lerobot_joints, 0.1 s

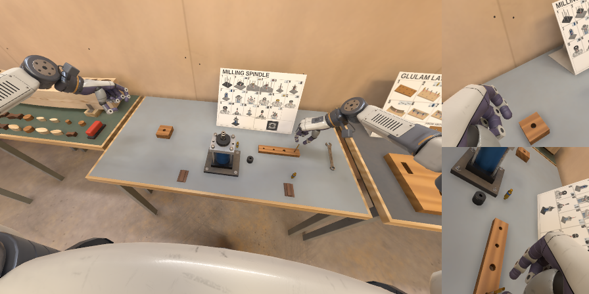R joints 77 47 -94 61 126 -59 -75, 626 -292 102, 0 0 -100, 27 96 0, 8, tips 15 30 125, 15 63 125, 6 44 74, -10 40 66, -22 39 60. L joints 83 77 -83 80 117 -56 -9, 570 454 257, -7 -39 -92, -99 17 0, 30, tips 16 -16 107, 16 -78 108, 6 -43 74, -10 -40 66, -22 -39 59. Torso joints 705. Camera 125 10 649, 61 8 -79, 13 -99 0
{"right_j1.pos": 76.5, "right_j2.pos": 46.6, "right_j3.pos": -93.5, "right_j4.pos": 61.3, "right_j5.pos": 125.6, "right_j6.pos": -59.0, "right_j7.pos": -74.7, "right_grip.pos": 9, "right_thumb_x.pos": 15.3, "right_thumb_y.pos": 29.9, "right_thumb_z.pos": 124.6, "right_index_x.pos": 15.3, "right_index_y.pos": 63.0, "right_index_z.pos": 125.5, "right_middle_x.pos": 6.3, "right_middle_y.pos": 43.5, "right_middle_z.pos": 74.4, "right_ring_x.pos": -9.6, "right_ring_y.pos": 40.3, "right_ring_z.pos": 65.8, "right_little_x.pos": -21.6, "right_little_y.pos": 39.0, "right_little_z.pos": 59.8, "left_j1.pos": 82.6, "left_j2.pos": 77.5, "left_j3.pos": -83.2, "left_j4.pos": 79.8, "left_j5.pos": 116.6, "left_j6.pos": -55.8, "left_j7.pos": -8.8, "left_grip.pos": 31, "left_thumb_x.pos": 16.3, "left_thumb_y.pos": -16.1, "left_thumb_z.pos": 106.8, "left_index_x.pos": 16.1, "left_index_y.pos": -78.3, "left_index_z.pos": 108.0, "left_middle_x.pos": 5.9, "left_middle_y.pos": -43.4, "left_middle_z.pos": 74.5, "left_ring_x.pos": -10.0, "left_ring_y.pos": -40.3, "left_ring_z.pos": 66.0, "left_little_x.pos": -21.5, "left_little_y.pos": -38.7, "left_little_z.pos": 59.2, "t1.pos": 705.0}

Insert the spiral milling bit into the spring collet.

{"right_j1.pos": 76.5, "right_j2.pos": 46.3, "right_j3.pos": -93.4, "right_j4.pos": 60.7, "right_j5.pos": 125.6, "right_j6.pos": -59.5, "right_j7.pos": -75.4, "right_grip.pos": 8, "right_thumb_x.pos": 15.6, "right_thumb_y.pos": 30.5, "right_thumb_z.pos": 124.1, "right_index_x.pos": 15.4, "right_index_y.pos": 63.3, "right_index_z.pos": 125.0, "right_middle_x.pos": 6.3, "right_middle_y.pos": 43.5, "right_middle_z.pos": 74.5, "right_ring_x.pos": -9.7, "right_ring_y.pos": 40.1, "right_ring_z.pos": 65.0, "right_little_x.pos": -21.4, "right_little_y.pos": 39.0, "right_little_z.pos": 59.9, "left_j1.pos": 82.6, "left_j2.pos": 77.5, "left_j3.pos": -83.2, "left_j4.pos": 79.8, "left_j5.pos": 116.7, "left_j6.pos": -55.8, "left_j7.pos": -8.8, "left_grip.pos": 31, "left_thumb_x.pos": 15.9, "left_thumb_y.pos": -15.4, "left_thumb_z.pos": 106.8, "left_index_x.pos": 15.6, "left_index_y.pos": -77.7, "left_index_z.pos": 108.2, "left_middle_x.pos": 5.8, "left_middle_y.pos": -43.4, "left_middle_z.pos": 74.4, "left_ring_x.pos": -10.1, "left_ring_y.pos": -40.3, "left_ring_z.pos": 66.1, "left_little_x.pos": -21.5, "left_little_y.pos": -38.7, "left_little_z.pos": 59.1, "t1.pos": 705.0}
